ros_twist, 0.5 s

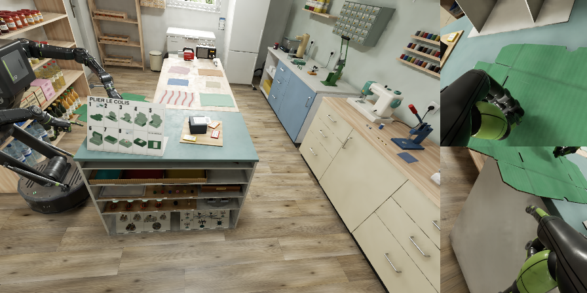R 323 -196 826, -1 0 -100, 84 55 -1, 89, tips 15 -12 123, 26 143 97, 6 40 64, -10 38 59, -21 37 54. L 590 -9 895, 1 0 -100, -62 79 0, 0, tips 14 -46 122, 21 -51 126, 5 -49 125, -13 -51 121, -27 -53 109. Base. Camera 1001 -1382 1701, 21 75 -63, 98 -17 12

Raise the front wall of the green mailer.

right_twist: {linear: {x: 0.001, y: 0.002, z: 0.001}, angular: {x: 0.00, y: 0.00, z: 0.00}}
right_gripper: {position: 0.089}
right_thumb: {thumb_x: 0.000, thumb_y: 0.000, thumb_z: 0.000}
right_index: {index_x: 0.000, index_y: 0.000, index_z: 0.000}
right_middle: {middle_x: 0.000, middle_y: 0.000, middle_z: 0.000}
right_ring: {ring_x: 0.000, ring_y: 0.000, ring_z: 0.000}
right_little: {little_x: 0.000, little_y: 0.000, little_z: 0.000}
left_twist: {linear: {x: 0.001, y: 0.003, z: 0.000}, angular: {x: 0.00, y: 0.00, z: 0.00}}
left_gripper: {position: 0.000}
left_thumb: {thumb_x: 0.000, thumb_y: 0.000, thumb_z: 0.000}
left_index: {index_x: 0.000, index_y: 0.000, index_z: 0.000}
left_middle: {middle_x: 0.000, middle_y: 0.000, middle_z: 0.000}
left_ring: {ring_x: 0.000, ring_y: 0.000, ring_z: 0.000}
left_little: {little_x: 0.000, little_y: 0.000, little_z: 0.000}
cmd_vel: {linear: {x: 0.000, y: 0.000}, angular: {z: 0.000}}
